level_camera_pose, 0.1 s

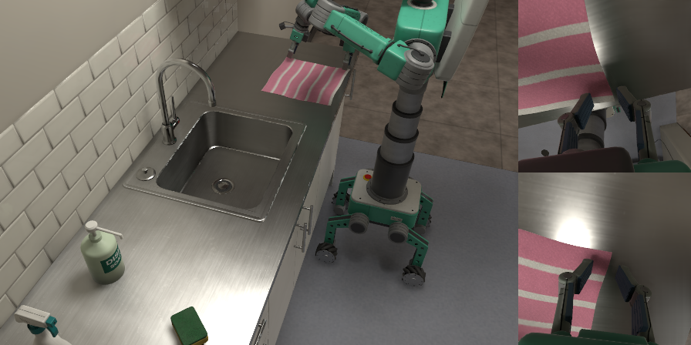R 143 1094 1958, -25 96 11, 38 0 92, 35. L 381 1098 1858, -7 100 3, 38 0 92, 36. Base. Camera 1124, 0 69 73, 100 1 0
R536773739475596511538500592035 L595774714493600503538500592036 B500500500

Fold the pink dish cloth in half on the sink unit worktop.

R535778739474596511537499593027 L595779714493600503538500592028
